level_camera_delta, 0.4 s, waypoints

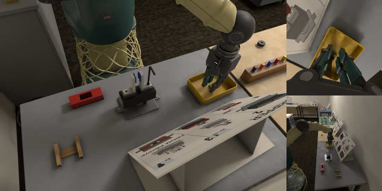R 249 556 453, 0 100 0, -64 0 77, 22. Camera 601, 0 81 58, 100 0 0

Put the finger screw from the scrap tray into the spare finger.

R500510500500500500497
